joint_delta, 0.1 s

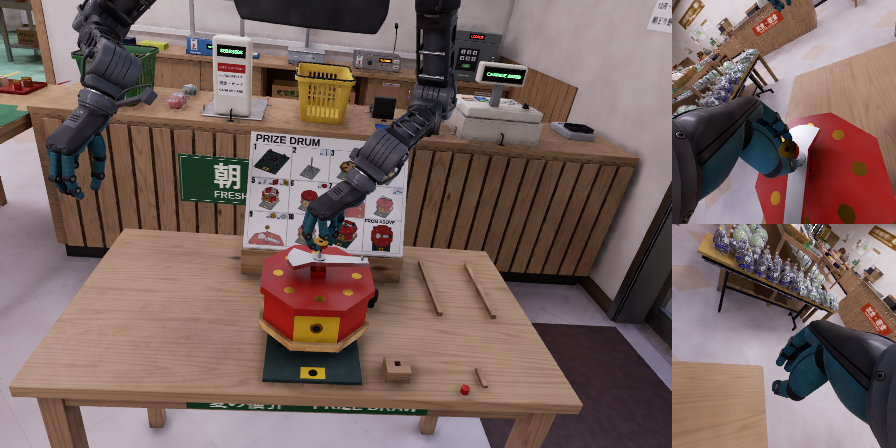R joints -24 50 -8 129 7 -70 62, 387 -341 1142, 0 0 -100, 92 -38 0, 22, tips 15 29 124, 24 66 126, 7 65 125, -10 41 66. L joints -27 14 -18 117 29 -55 -39, 296 86 1036, 0 -5 -100, -60 80 -4, 23, tips 16 -26 124, 24 -65 125, 6 -62 125, -10 -43 55. Torso joints 698. Base. Camera 1110 122 1516, -88 -1 -47, -7 99 10

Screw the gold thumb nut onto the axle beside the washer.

Rt500500500i500500500m500500500r500499500 L503500498485504512494485t502483495i498510497m500507497r500500500 B500500500
